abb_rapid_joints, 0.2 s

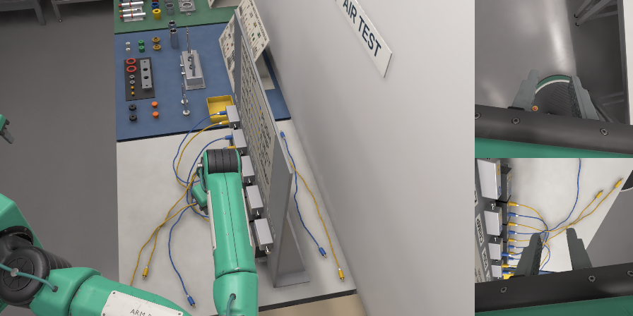R joints 109 82 -100 120 -78 85 -27, 466 -394 411, 9 19 -98, -91 42 0, 33. L joints 96 82 -102 143 70 -83 83, 394 344 325, 25 9 -96, 34 -94 0, 40. Torso joints 832. Base. Camera -70 -779 1355, 56 33 -76, 51 -86 0
T_ROB_R: MoveAbsJ [108.9,81.7,-100.0,119.8,-78.0,85.2,-26.7], vmax, fine, tool0;
T_ROB_R: g_MoveTo 32.7;
T_ROB_L: MoveAbsJ [96.0,81.9,-102.2,143.2,70.1,-83.1,82.9], vmax, fine, tool0;
T_ROB_L: g_MoveTo 39.7;
Set_torso [831.6];
Set_base [0.0,0.0,0.0];

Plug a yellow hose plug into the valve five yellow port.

T_ROB_R: MoveAbsJ [108.9,81.6,-100.0,119.8,-78.0,85.2,-26.5], vmax, fine, tool0;
T_ROB_L: MoveAbsJ [96.0,81.9,-102.3,143.0,70.1,-83.0,82.7], vmax, fine, tool0;
Set_base [-6.1,-15.2,2.0];
